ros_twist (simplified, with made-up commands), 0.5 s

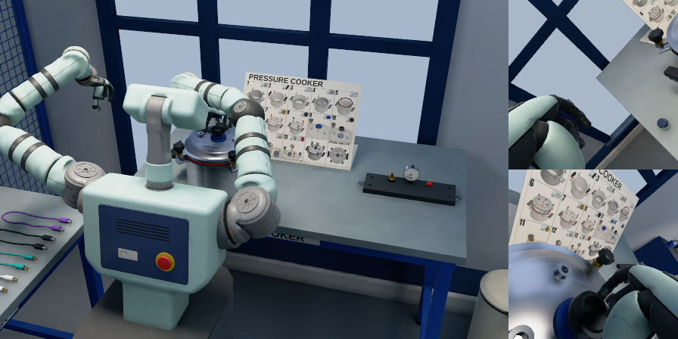R 575 45 1045, -1 0 -100, 57 -82 0, 28, tips 13 12 91, 13 68 91, 6 37 53. L 474 382 1140, -1 0 -100, -100 0 1, 37, tips 13 -5 95, 13 -73 96, 6 -36 62. Base. Camera -988 -570 1924, 81 26 -52, 30 -96 -1

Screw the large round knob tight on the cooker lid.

right_twist: {linear: {x: 0.003, y: -0.002, z: -0.001}, angular: {x: 0.01, y: 0.00, z: 1.93}}
right_gripper: {position: 0.032}
right_thumb: {thumb_x: -0.001, thumb_y: -0.004, thumb_z: 0.001}
right_index: {index_x: -0.001, index_y: 0.002, index_z: 0.002}
right_middle: {middle_x: 0.000, middle_y: 0.000, middle_z: 0.003}
left_twist: {linear: {x: 0.000, y: -0.002, z: 0.001}, angular: {x: 0.00, y: 0.00, z: 0.00}}
left_gripper: {position: 0.037}
left_thumb: {thumb_x: 0.000, thumb_y: 0.000, thumb_z: 0.000}
left_index: {index_x: 0.000, index_y: 0.000, index_z: 0.000}
left_middle: {middle_x: 0.000, middle_y: 0.000, middle_z: 0.000}
cmd_vel: {linear: {x: 0.000, y: 0.000}, angular: {z: 0.000}}
